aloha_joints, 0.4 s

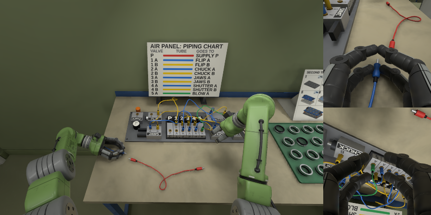R joints 15 -25 87 58 64 -135 -79, 513 -256 160, 26 15 -95, -50 86 0, 21, tips 18 -19 146, 18 18 146, -18 19 146, -18 -18 146. L joints 28 30 32 1 107 -137 13, 508 202 29, -8 -93 -35, -100 8 0, 0, tips 18 7 146, 18 -6 146, -18 -12 147, -18 11 146. Torso joints 774. Base. Head 0 46. Camera 114 1 743, 70 0 -72, 0 -100 0
[0.491, 0.523, 0.564, 0.014, 1.867, -2.385, 0.230, 0.00, 0.018, 0.007, 0.146, 0.018, -0.006, 0.146, -0.018, -0.012, 0.147, -0.018, 0.011, 0.146, 0.262, -0.435, 1.512, 1.012, 1.113, -2.364, -1.384, 0.17, 0.018, -0.019, 0.146, 0.018, 0.018, 0.146, -0.018, 0.019, 0.146, -0.018, -0.018, 0.146, 0.774, 0.000, 0.000, 0.000, 0.000, 0.798]

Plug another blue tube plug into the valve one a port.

[0.499, 0.614, 0.419, 0.026, 1.898, -2.403, 0.211, 0.00, 0.018, 0.004, 0.145, 0.018, -0.002, 0.144, -0.018, -0.005, 0.144, -0.018, 0.006, 0.144, 0.261, -0.433, 1.512, 1.011, 1.113, -2.364, -1.384, 0.17, 0.018, -0.019, 0.146, 0.018, 0.018, 0.146, -0.018, 0.018, 0.146, -0.018, -0.019, 0.146, 0.774, 0.000, 0.000, 0.000, 0.000, 0.799]
